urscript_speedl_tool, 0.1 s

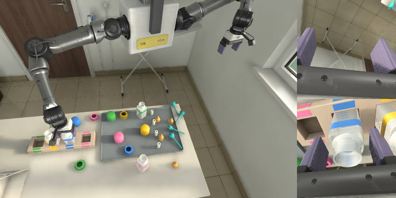R -400 831 451, 0 100 -1, -99 0 -15, 70. L 478 511 836, 0 100 0, -92 0 -40, 94. Base. Camera 940, 4 76 65, 100 -5 0

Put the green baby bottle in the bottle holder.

speedl(in_tool([-0.005, -0.040, -0.223, 0.05, -0.03, -0.82]), a=5) # right
rq_move(60) # right
speedl(in_tool([0.000, 0.000, 0.000, 0.00, 0.00, 0.00]), a=5) # left
rq_move(0) # left
set_base([0.000, 0.000, 0.00])
